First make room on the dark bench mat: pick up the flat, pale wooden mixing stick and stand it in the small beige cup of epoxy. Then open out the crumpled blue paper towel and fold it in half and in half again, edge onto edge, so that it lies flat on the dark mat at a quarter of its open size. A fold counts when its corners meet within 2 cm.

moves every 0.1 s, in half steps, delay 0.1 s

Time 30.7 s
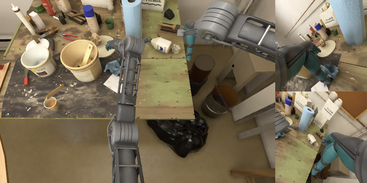C562 R544619362500600500503500600096t515488623i521606624m504606625r487607622e620583288 L471667395488598513567517428096t516512623i521397625m504394625r488393622e481649284

hold
hold
L499498498500498500500t499498501i501500500m500502500r500501500
L495490486t499492502i500504500m500505500r500505500
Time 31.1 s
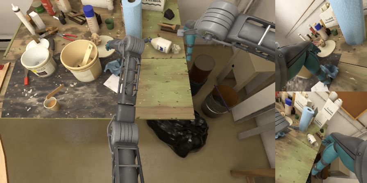C562 R544619362500600500503500600096t515488623i521606624m504606625r487607622e620583288 L471667395488598513567517428096t516512623i521397625m504394625r488393622e481649284

L489480473501498502500t500486502i500509500m500511500r500510500
L477466452501498502500t500485501i500508499m500512500r500511500
L470454435502496503500t500489500i500506498m500512500r500511500
L465444426502496503500t500490499i500508499m500512500r500511500
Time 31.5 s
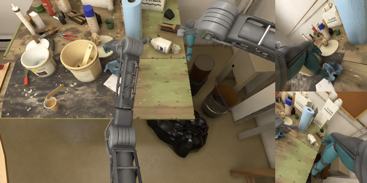C562 R544619362500600500503500600096t515488623i521606624m504606625r487607622e620583288 L468662388487598513569519430075t515497625i521408626m504406625r488405622e478652282

L465442423502496503500t500488500i500512500m500512500r500511500
L464442421502496503500t500487500i500513500m500512500r500511500
L463446423502496503500t500489500i500512500m500512500r500511500
L455458429502494503500t500499500i500504500m500504500e457514468
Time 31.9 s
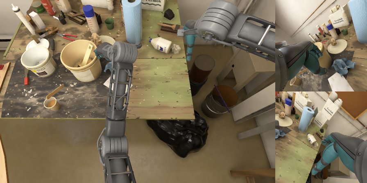C562 R544619362500600500503500600096t515488623i521606624m504606625r487607622e620583288 L461651373484597516570522432047t515483624i521421625m504421625r488419622e471658275

L441472437504492502500t501493499i500505500m500502500r500507500
L424490448506490501500t500498500i500504500m500504500r500505500
L412504455507490499500t500497500i500505500r500504500
L405514460508490501500t500498500i500502500m500501500
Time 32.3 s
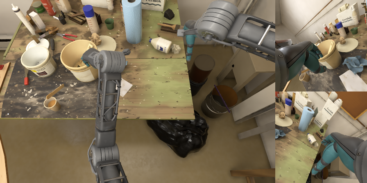C562 R544619362500600500503500600096t515488623i521606624m504606625r487607622e620582288 L448646362482597519573526437035t515478624i521428625m504427625r488427622e462662268

L404514461508488501500t501483496i500509498m500504499
L405516463508488501500t500501500i501500500m499500500
L406518464507490499500t500493498i500505499m500504499
L409528474506492501500t499508502i500496501m500500501
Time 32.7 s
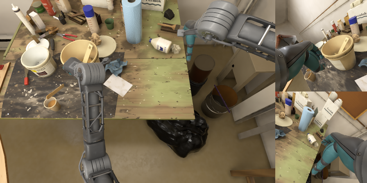C562 R544619362500600500503500600096t515488623i521606624m504606625r487607622e620582288 L429649354480595523578529444025t515471623i521433625m504430625r488429622e455665258

L411538486504492502500e473506462
L413550499502492503500e477502470
L412554505502494503500
L418556508502494503500
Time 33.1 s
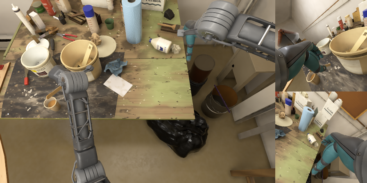C562 R544619362500600500503500600096t515488623i521606624m504606625r487607622e620582288 L411657352478595524580531449031t515476624i521430625m504430626r488429622e450667251

L423556509502496503500
L439558510502496503500
L456558512
L476550511
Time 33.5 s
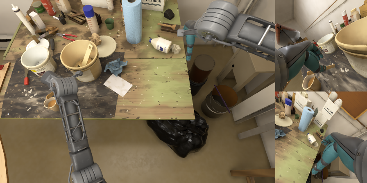C562 R544619362500600500503500600096t515488623i521606624m504606625r487607622e620582288 L397668354476594525581533452031t515476624i521430625m504430626r488429622e448667248

L489534509
L496518505
hold
hold
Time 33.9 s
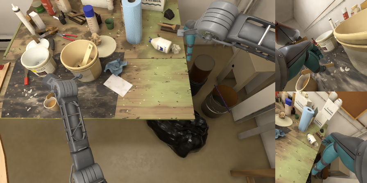C562 R544619362500600500503500600096t515488623i521606624m504606625r487607622e620582288 L394674356476594525581534452031t515476624i521430625m504430626r488429622e448667248

hold
L496510505
L492520509
L488532514
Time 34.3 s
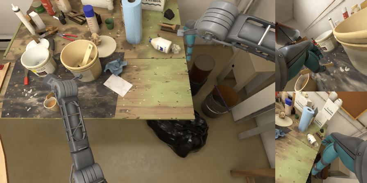C562 R544619362500600500503500600096t515488623i521606624m504606625r487607622e620582288 L394676356476594525581534452031t515476624i521430625m504430626r488429622e448667248

L484536515
L485540514
L490538510
L496536505
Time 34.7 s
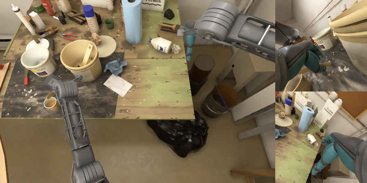C562 R544619362500600500503500600096t515488623i521606624m504606625r487607622e620582288 L391684359476594525581534452031t515476624i521430625m504430626r488429622e449667250

L497532502t500494500i500504500m500506500r500506500
L498526501
L498518501t500494500i500504500m500506500r500506500
L498510501t500495500i500504500m500506500r500506500
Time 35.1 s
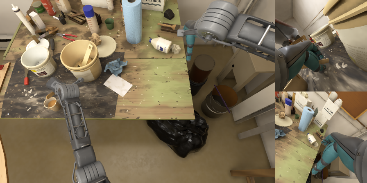C562 R544619362500600500503500600096t515488623i521606624m504606625r487607622e620582288 L390689360476594525581534452022t515472624i521433625m504435626r488434622e450667250

Lt500496500i500504500m500506500r500506500
L500500500t500496500i500505500m500506499r500506500
Lt500495500i500505500m500506499r500506500
Lt500495500i500505500m500506500r500506500
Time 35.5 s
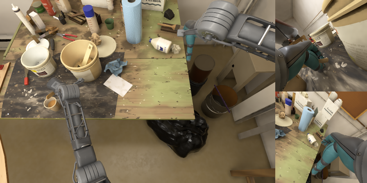C562 R544619362500600500503500600096t515488623i521606624m504606625r487607622e620582288 L390689360476594525581534452009t515466625i521439625m504443625r488442622e450668250

Lt500495500i500505500r500506499
Lt500495500i500505500m500505500r500505499
Lt500495500i500505500
Lt500499500i500506500
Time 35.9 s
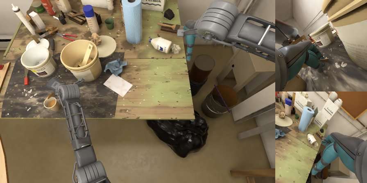C562 R544619362500600500503500600096t515488623i521606624m504606625r487607622e620582288 L390689360476594525581534452001t515461625i521444626m504448626r488448621e450668250

Lt500495498i500502499r500503500
Lt501490496i500504497m500503498
Lt501485495i499504497
Lt501488496i499505498m500504498
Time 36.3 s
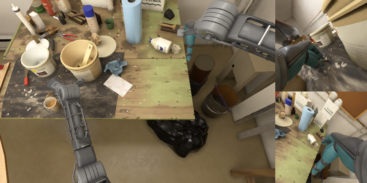C562 R544619362500600500503500600096t515488623i521606624m504606625r487607622e620582288 L390689360476594525581534452000t515459624i521445625m504449625r488451621e450668250

Lt501491497i499507498
Li500508497
Lm501504498r500501500
hold
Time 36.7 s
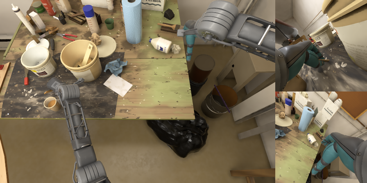C562 R544619362500600500503500600096t515488623i521606624m504606625r487607622e620582288 L390689360476594525581534452000t515457624i521445625m503449625r488451621e450668250

L500498500
L502494499
L505488496
L508482494
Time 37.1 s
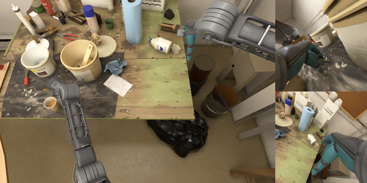C562 R544619362500600500503500600096t515488623i521606624m504606625r487607622e620582288 L391689360476594525581534452000t515457624i522445625m504449625r488452621e450668250

L513478487499500498500
L524478479495500496500e494506482
L533480471494500495500
L543484467492500493500
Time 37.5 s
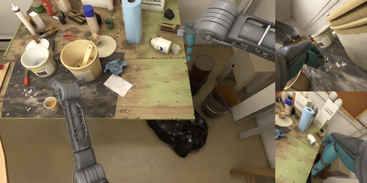C562 R544619362500600500503500600096t515488623i521606624m504606625r487607622e620583288 L394684357477594523581532451000t515457624i522445625m504449625r488452621e450668248

L547488466489500493500
L548492467484498489500
L548496470479496489500
L548500470473496488500
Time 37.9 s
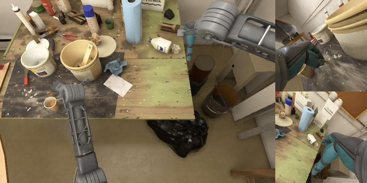C562 R544619362500600500503500600096t515488623i521606624m504606625r487607622e620583288 L404682349482597515583523450000t515457624i522445625m504449625r488452621e450671245

L548504470470496488500
L546508472469494486500t503492497
L542506475473494488500
L532504483480496490500
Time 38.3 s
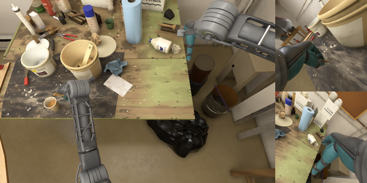C562 R544619362500600500503500600096t515488623i521606624m504606625r487607622e620583288 L413684343490599495586506450000t515457624i522445625m504450625r488452621e452670248

L519502488488498494500
hold
L502500499497500500500
hold
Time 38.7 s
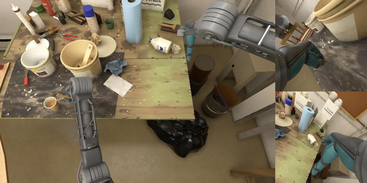C562 R544619362500600500503500600096t515488623i521606624m504606625r487607622e620583288 L417684340493599488587500451000t515458624i522445625m504450625r488452621e453670250

hold
L500500500508500497500
L503498500515498493500
L507496502524498489500
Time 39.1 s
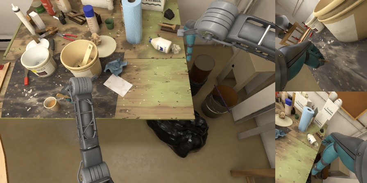C562 R544619362500600500503500600096t515488623i521606624m504606625r487607622e620583288 L417684340495599490587500451000t515458624i522445625m504450625r488452621e454670250

L509494505529498485500
L511494504532498483500
L510494503532496483500
L510496503534496481500e519522472
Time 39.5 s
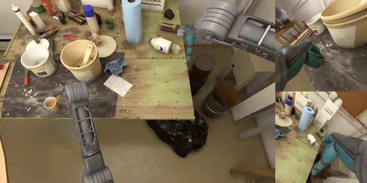C562 R544619362500600500503500600096t515488623i521606624m504606625r487607622e620583288 L419683342505599510588500452000t515458624i522445625m504450625r488452621e456674246

L509496505535496483500
L509496505535498483500
L511496504533498484500
L510498503532496483500
